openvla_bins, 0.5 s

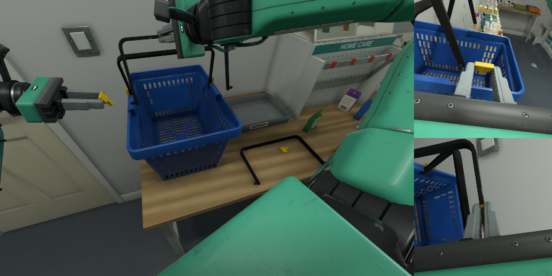R -109 -257 421, -71 -25 66, -10 -89 -45, 5. L -256 -90 395, 93 -6 37, 31 69 -66, 27. Camera 1383, 0 -70 -72

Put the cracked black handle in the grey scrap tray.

210 129 165 61 143 114 0 130 128 124 129 133 125 0
